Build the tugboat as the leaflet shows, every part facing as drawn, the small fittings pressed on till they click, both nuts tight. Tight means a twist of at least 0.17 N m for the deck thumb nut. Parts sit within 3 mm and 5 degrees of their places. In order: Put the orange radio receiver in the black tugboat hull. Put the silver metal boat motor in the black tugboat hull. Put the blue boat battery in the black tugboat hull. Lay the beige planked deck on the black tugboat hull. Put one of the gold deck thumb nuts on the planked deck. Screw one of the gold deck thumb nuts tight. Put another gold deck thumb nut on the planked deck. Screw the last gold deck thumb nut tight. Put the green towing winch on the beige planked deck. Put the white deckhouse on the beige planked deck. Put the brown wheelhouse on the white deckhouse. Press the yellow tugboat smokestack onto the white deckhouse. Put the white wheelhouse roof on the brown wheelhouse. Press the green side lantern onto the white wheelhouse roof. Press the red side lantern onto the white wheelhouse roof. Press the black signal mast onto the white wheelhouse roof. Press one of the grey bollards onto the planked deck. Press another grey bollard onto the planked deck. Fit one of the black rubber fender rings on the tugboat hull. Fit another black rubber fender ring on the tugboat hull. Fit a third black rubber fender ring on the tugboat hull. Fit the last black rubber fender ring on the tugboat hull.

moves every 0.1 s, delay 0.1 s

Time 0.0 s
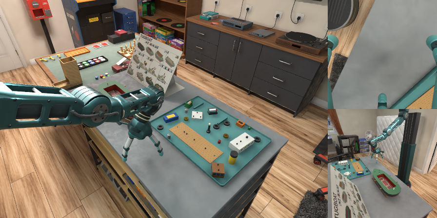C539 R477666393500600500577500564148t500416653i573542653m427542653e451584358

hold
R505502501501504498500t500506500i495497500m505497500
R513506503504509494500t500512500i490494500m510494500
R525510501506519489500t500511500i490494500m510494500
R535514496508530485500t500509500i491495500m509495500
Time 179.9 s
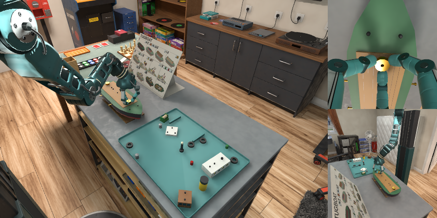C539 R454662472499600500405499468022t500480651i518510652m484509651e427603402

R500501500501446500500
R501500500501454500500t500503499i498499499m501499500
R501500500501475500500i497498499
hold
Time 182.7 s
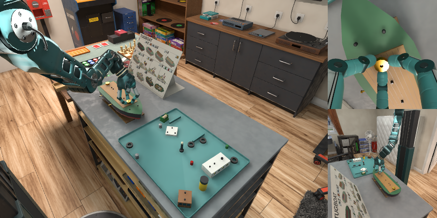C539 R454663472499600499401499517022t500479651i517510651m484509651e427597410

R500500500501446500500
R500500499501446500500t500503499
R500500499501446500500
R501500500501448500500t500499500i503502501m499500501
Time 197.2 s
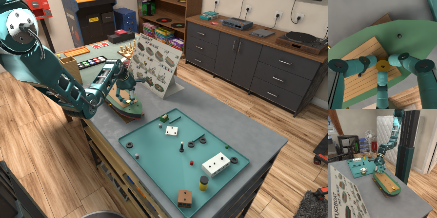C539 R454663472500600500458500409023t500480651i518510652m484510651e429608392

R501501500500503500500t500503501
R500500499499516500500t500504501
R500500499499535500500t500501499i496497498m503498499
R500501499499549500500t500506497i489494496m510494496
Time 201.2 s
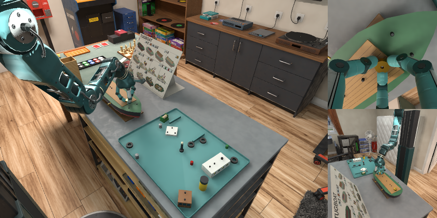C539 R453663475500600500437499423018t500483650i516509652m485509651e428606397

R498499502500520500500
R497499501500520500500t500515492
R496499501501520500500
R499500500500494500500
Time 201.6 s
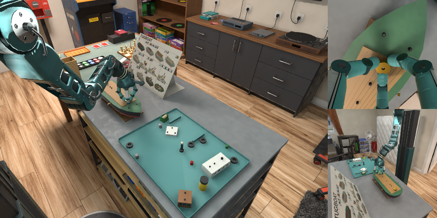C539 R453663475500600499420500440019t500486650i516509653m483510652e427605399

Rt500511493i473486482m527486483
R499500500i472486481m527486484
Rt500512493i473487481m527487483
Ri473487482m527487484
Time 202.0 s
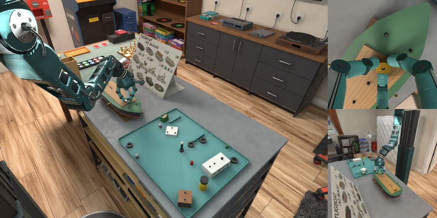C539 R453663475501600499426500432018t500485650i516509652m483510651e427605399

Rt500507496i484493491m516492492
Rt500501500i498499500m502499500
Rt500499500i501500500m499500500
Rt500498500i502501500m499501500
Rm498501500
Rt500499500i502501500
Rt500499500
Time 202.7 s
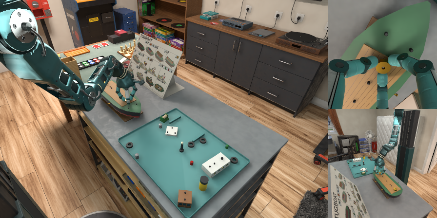C539 R453663475500600499426500433023t500482650i518510653m481511652e427605399

Rm498501500
R499499500
R498498500501500501500t500501500
R497498500502500501500m501500500
hold
Rt500502499
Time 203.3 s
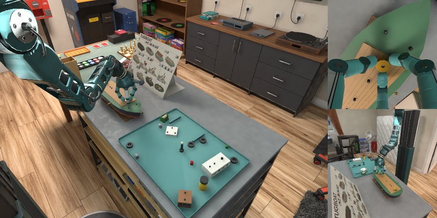C539 R452663475500600500426500433026t500481651i519511653m480512652e427606398

hold
hold
R499499499499500500500t500497502i495497500m503499501
R499499499499499499500t500496502
hold
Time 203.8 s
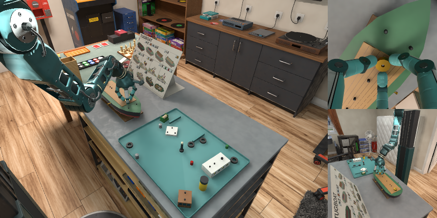C539 R452663475499600500426500433025t500480651i518511653m481511652e427606398

R500500500500501500500i499500499m504498500
R500500500500506500500t500505498i492495496m506497497
R500500501500511500500t500513494i482490489m515491491
R500500501500513500500t500520490i474485482m523487484
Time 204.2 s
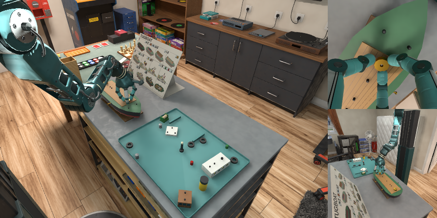C539 R452662474500600500424500435022t500478652i516509653m484509652e427605398

R500499501500513500500t500514493i479488487m517490489
R500499501500514500500t500515493i478487486m519489488
R500499501500514500500t500517492i476486485m521488487
R500499501500514500500t500519491i474485483m523487485
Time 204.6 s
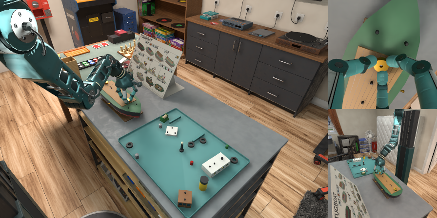C539 R452663474500600500413500451018t500481651i514508652m486508651e426604401

R500499501500514500500
R500499501500514500500i474485482
R500499501500514500500
R500499501500514500500
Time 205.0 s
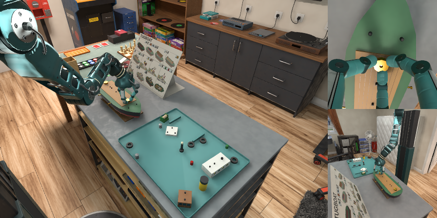C539 R452663474500600500405500469017t500481651i514508652m486508651e426602404

R500499501500513499500
R500499501500513499500
R501499501500514500500
R501499501500514500500
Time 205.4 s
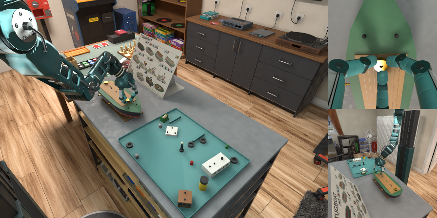C539 R452663474500600500401500488017t500481651i514508652m486508651e426600407

R501499501500514500500
R501499500500514500500
R501499500500514500500
R501499500500514500500
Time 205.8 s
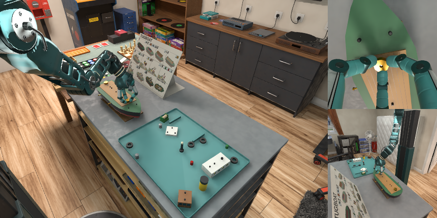C539 R452663475500600500401500511017t500481651i514508652m486508651e426596412

R501499500500513500500
R501499500500508500500
R501499500500503500500
hold
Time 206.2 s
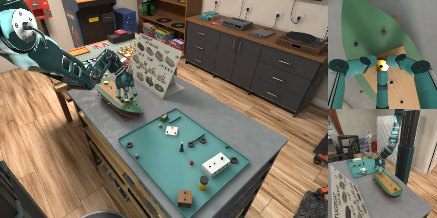C539 R452663475500600500403500525017t500481651i514508652m486508651e426593415

hold
R501499500500505500500
R501499500500510500500i473486482
R501499500500512500500i473486482m523487485
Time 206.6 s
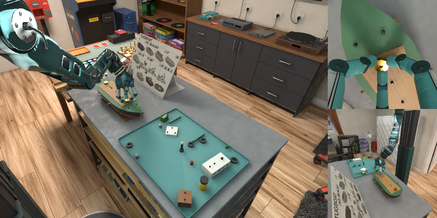C539 R452663475500600500404500528017t500481651i514508652m486508651e427593415

R501499500500512500500i473486482m523487485
R501499500500513500500t500519490i473486482
R501499500500513500500i473486482m523487485
R501499500500512500500i473486482m523488485
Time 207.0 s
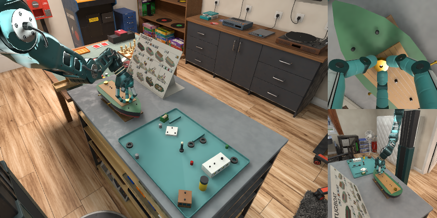C539 R452663475500600500410500544017t500481651i514508652m486508651e427589419

R501499500500511500500i473487482
Ri473487482
Ri473487482
Ri473487482
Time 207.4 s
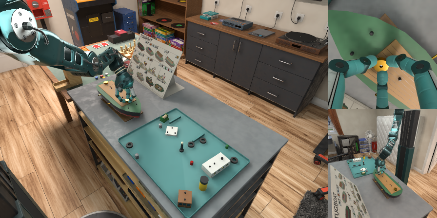C539 R452663475500600500418501557017t500481651i514508652m486508651e428585423

Ri473487482m523488485
Rt500514493i479490487m518490489
Rt500505498i492496497m506497497
Rt500499500i501500500m499500500
Rt500499500
Rt500498500i501501500m499501500
Ri501500499
R500500499m499501500
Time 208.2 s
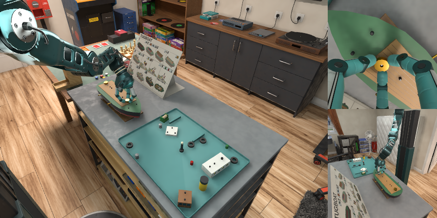C539 R452662475500600500418500557023t500479652i517510653m484509652e428584423

hold
R500500500500497501500t500501499
R500500500500482501500t500501500
R501500499501465500500t500501500
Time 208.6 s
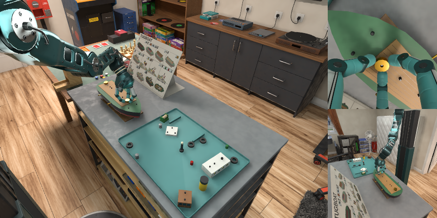C539 R452662475500600500415500553024t500479651i517510652m483510652e428587420

R501500499501456499500
R501500499501454499500
R500500499500454500500
R501501499500454500500
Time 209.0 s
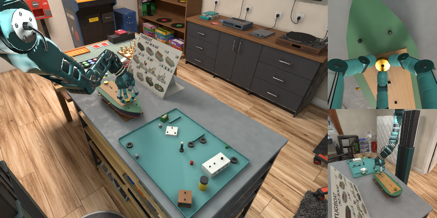C539 R452662475500600500400500502024t500479651i517510652m483510652e426598410

R501500500500454500500
R501500500501457499500t500501501i498499500m501499501
R501500500501472499500t500503501i496498501m503498501
Ri500500501m499501501
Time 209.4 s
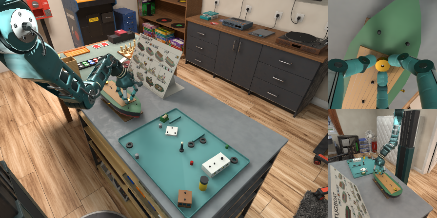C539 R453662475500600500419500441024t500480652i517510652m482510652e427605399

Rt500504501i501501500
Rt500507497i489494494m511494494
Rt500514493i479488488m521488488
Rt500518489i473485483m527485483
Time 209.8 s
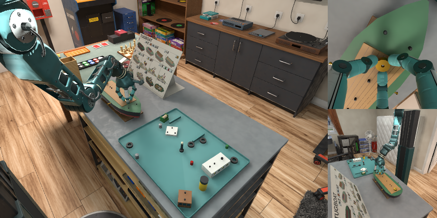C539 R453662475500600501425501434021t500483653i517510653m483510653e427606398

hold
R500499500500501500500t500518489i475485483
R500499500500507500500
R500499500500513500500
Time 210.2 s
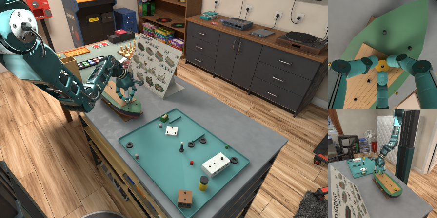C539 R452663475500600501424501435018t500483651i515509652m485509652e427606398

R500499500500517500500
R500499500500518500500
R500499500500518500500
R500499500500518500500
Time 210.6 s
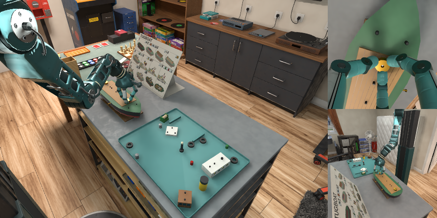C539 R452663475500600501411500455018t500484651i515509652m485509652e426604401

R500499500500518500500
R500499500500517500500
R500499500500517500500
R500499500500517500500
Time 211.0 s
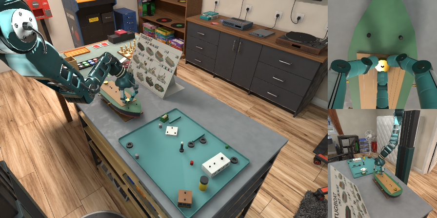C539 R452663475500600501402500479018t500484651i515509652m485509652e426601405

R500499500500518500500
R500499500500518500500
R500499500500518500500
R500499500500517500500
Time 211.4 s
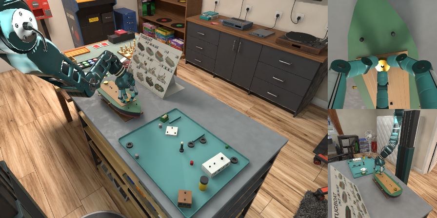C539 R452663475500600501400500508018t500484651i515509652m485509652e426597411

R500499500500517500500
R500499500500517500500
R501499500500518500500
R501499500500517500500
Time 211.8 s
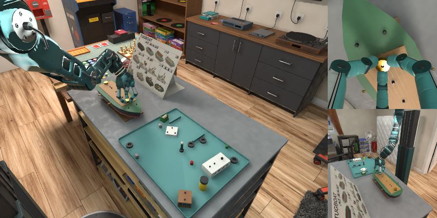C539 R452663475500600501404500529018t500484651i515509652m485509652e427594414

R500499500500511500500
hold
hold
Ri476484483
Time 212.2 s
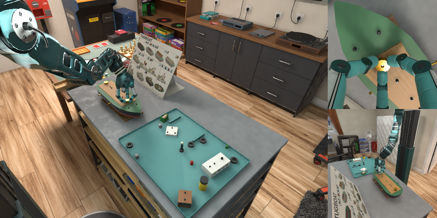C539 R452663475500600501409500542018t500484651i515509652m485509652e427591418

Ri476484483
Ri476484484
R500498501i476484484
Ri476484484
Ri476484483
R500498500500500500500i476484483
Ri476484483
Rt500510495i487491493m513493493
Rt500501500i499500500m501500500
Rt500499500i501500500m499500500
R500499500t500499500i501501500m499501500
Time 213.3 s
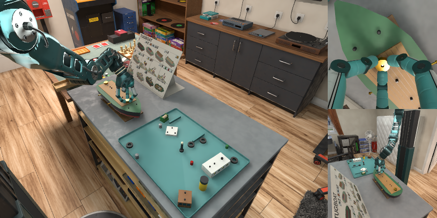C539 R452662475500600501409500542019t500483652i516509653m484509652e427590418

Rt500498499i501501499m499501499
Rt500498499i501501499m498501499
hold
hold
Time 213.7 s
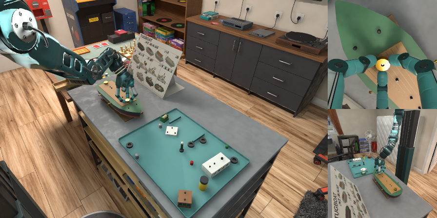C539 R452662475500600501409500542025t500480651i518510652m482511652e427590418

R500501500500488500500i502501500
R500501500500467500500t500498501m499501501
R499501499500451500500
R499500498500446500500
